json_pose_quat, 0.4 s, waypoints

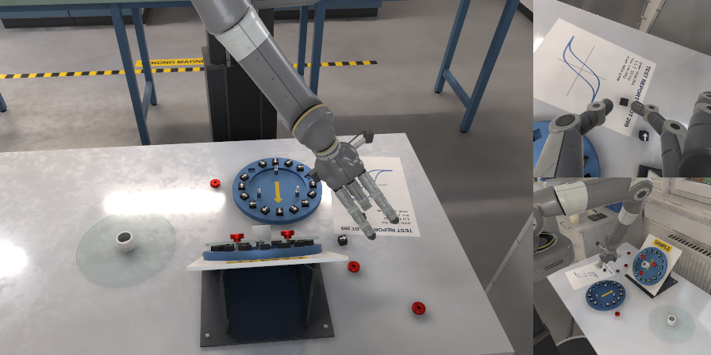R 474 193 821, 4 50 -86, 99 11 11, 29, tips 0 -27 176, 30 123 159, 0 25 178, -30 125 157. Base. Camera 1176 -184 1600, -71 15 -69, 20 98 1
{"arm": {"position": [0.474, 0.193, 0.821], "rotation": [0.156, -0.634, -0.727, -0.211], "gripper": 0.029, "thumb": [0.000, -0.027, 0.176], "index": [0.030, 0.123, 0.159], "middle": [0.000, 0.025, 0.178], "ring": [-0.030, 0.125, 0.157]}, "base": [0.000, 0.000, 0.000]}

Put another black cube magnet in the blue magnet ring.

{"arm": {"position": [0.486, 0.197, 0.790], "rotation": [0.175, -0.678, -0.682, -0.213], "thumb": [0.000, -0.028, 0.176], "index": [0.030, 0.125, 0.157]}}
